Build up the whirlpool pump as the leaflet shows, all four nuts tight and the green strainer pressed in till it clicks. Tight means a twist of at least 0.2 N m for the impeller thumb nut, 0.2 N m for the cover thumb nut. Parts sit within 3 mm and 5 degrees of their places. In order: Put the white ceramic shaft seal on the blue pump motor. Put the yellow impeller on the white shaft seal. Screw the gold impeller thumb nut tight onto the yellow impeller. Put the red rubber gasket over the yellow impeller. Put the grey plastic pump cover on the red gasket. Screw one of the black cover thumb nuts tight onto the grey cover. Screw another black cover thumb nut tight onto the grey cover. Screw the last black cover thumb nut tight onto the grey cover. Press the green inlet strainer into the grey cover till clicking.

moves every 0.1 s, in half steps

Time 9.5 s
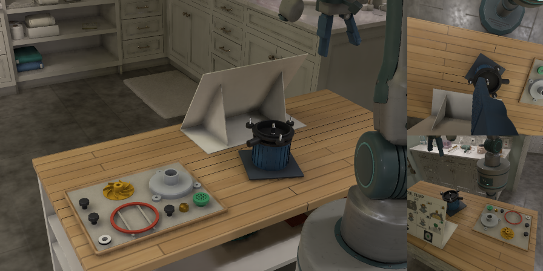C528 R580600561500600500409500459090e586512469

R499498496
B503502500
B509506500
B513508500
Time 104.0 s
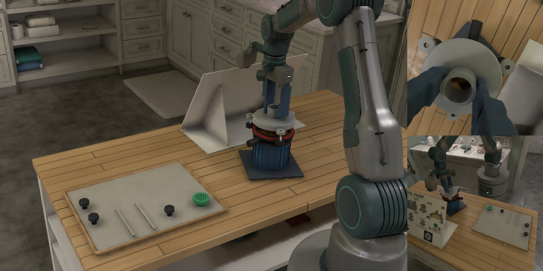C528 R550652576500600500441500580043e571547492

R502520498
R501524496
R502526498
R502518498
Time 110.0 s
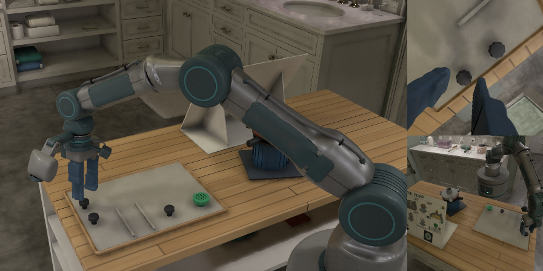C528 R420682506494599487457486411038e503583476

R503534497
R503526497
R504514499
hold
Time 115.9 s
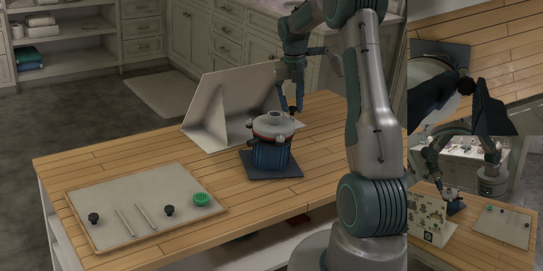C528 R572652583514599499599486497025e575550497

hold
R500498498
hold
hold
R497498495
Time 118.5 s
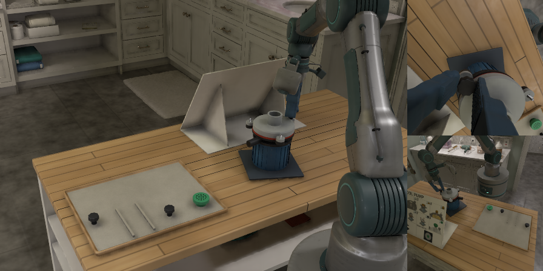C528 R566656580494599487457486411025e578553502

R487498505500628500500
R489498507500628500500
R492498510500628500500
R496500511502628500500
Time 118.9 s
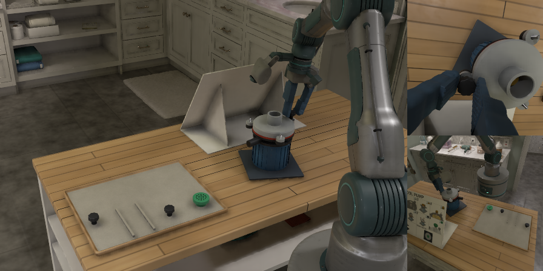C528 R565656582487599496404486478025e579551499

R499500513502628500500
R503500512500628500500
R507500511500628500500
R508498510500628500500
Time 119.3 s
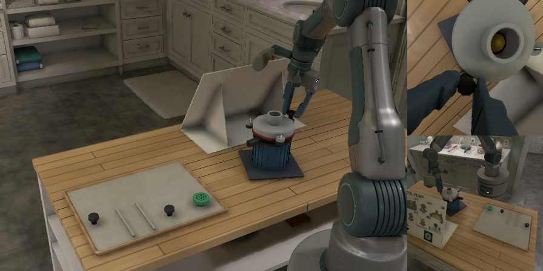C528 R565656585489599508422486561025e579548496

R512498508500628500500
R513500503500628498500
R515500501500628498500
R516500496500628498500
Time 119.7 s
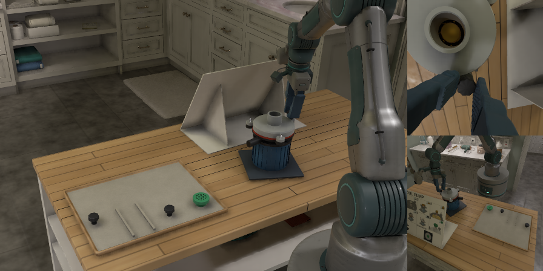C528 R568656587499599514499486599025e578547494

R515500495500628498500
R514500491500628500500
R511500487500628500500
R509500486500620498500
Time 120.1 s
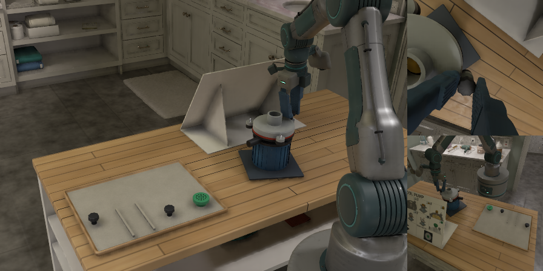C528 R571656585510599509576486563025e576548495

R506500488500580498500
R503500493500534500514
R503498497498506500509
R504498499
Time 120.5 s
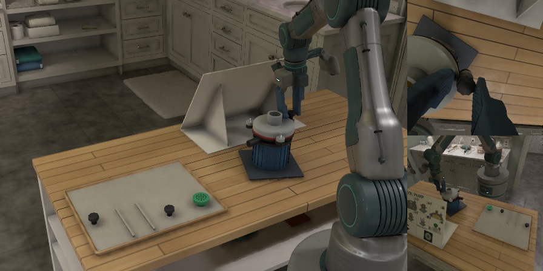C528 R572656585512599506590487542034e576549496

hold
hold
hold
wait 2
R497496503502452500500
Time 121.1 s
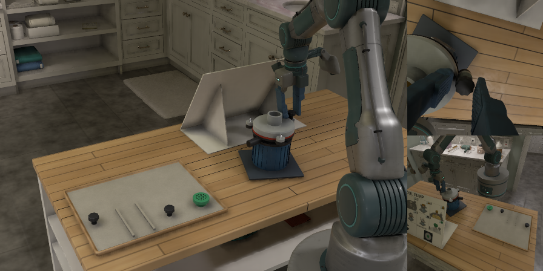C528 R572656585512599505589487543034e576549497

R492496508502404500500
R488494509502376500500
R485496507500374500500
R482498504500374500500
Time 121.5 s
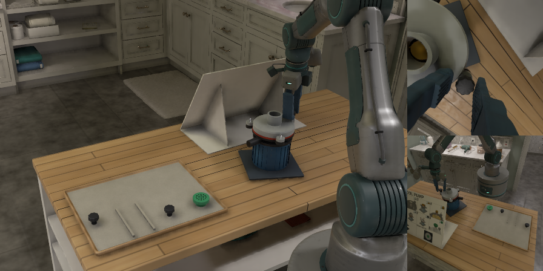C528 R570656587505599512536486592034e577548495

R482498500500376502500
R481498496500376502500
R484496491500376502500
R485498487500374502500
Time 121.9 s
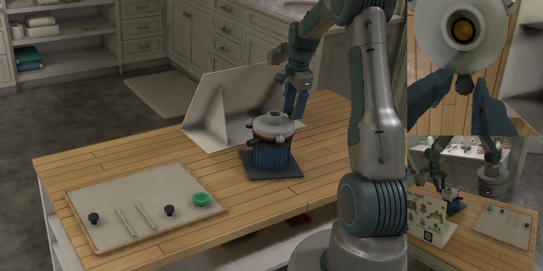C528 R566656587494599512454487588034e578548495

R486496485500374502500
R490496482500374500500
R494496481500376500500
R498498480500376500500
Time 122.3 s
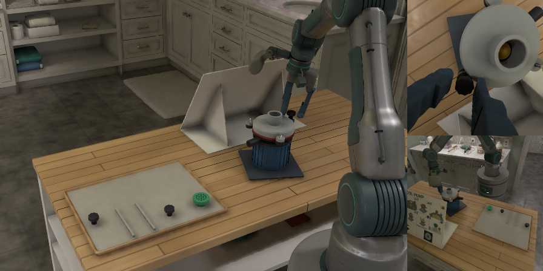C528 R564656584487599503403487521034e579549497

R499500480498376502500
R504500481498376500500
R506498482498376500500
R511498483500374500500
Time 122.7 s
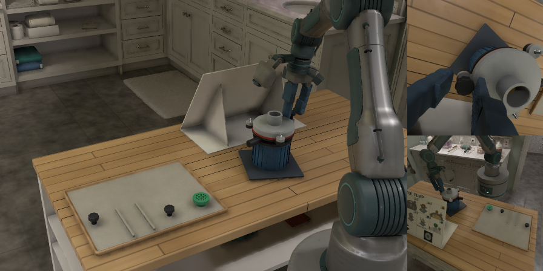C528 R565656581489599492421486440034e579551500

R513496487500374500500
R516496490500376498500
R517498494500376498500
R518500498500376498500
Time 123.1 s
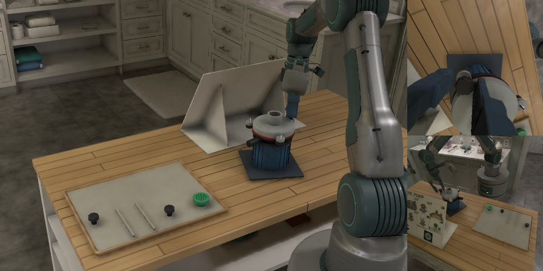C528 R567656579497599487485486402034e577552501

R516498500500376500500
R515498505500376500500
R514498507500376498500
R511498512502376498500
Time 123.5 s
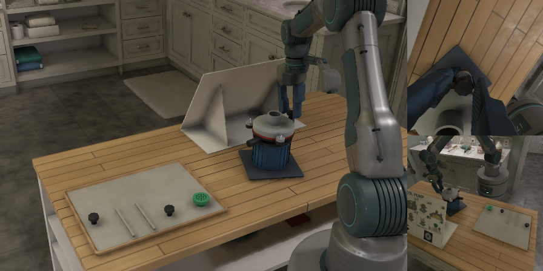C528 R571656580509599490573486433034e576552501

R505496513502384500500
R500496508502424500500
R496496501502468500477
R496498499
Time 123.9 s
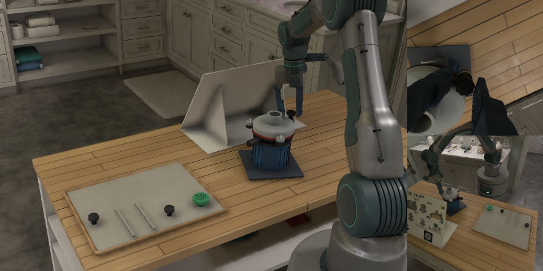C528 R572656582513599497597486482034e575551499

R497498497
R497498497
hold
hold
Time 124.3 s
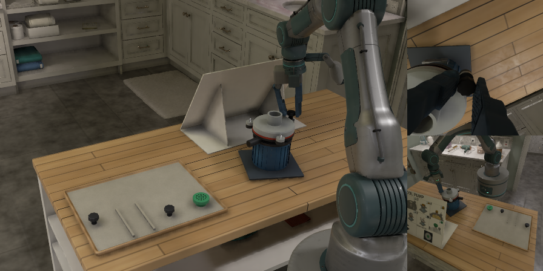C528 R571656582514599498597486481025e575551499

R499498496500500500500
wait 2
R496498491500548500500
R493496487500596500500
R490496484500624500500
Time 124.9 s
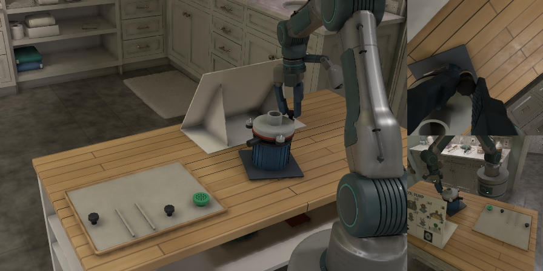C528 R571656581512599492582486444025e575552500

R487496487500626502500
R485496489500626502500
R484498493500624500500
R485496495500624500500
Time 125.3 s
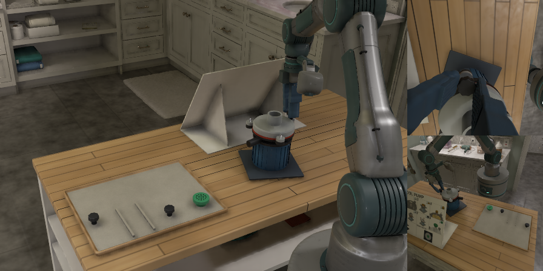C528 R568656580502599486509486401025e576553502

R485496499500624502500
R484496502500624500500
R485496505500624500500
R487496507502624500500
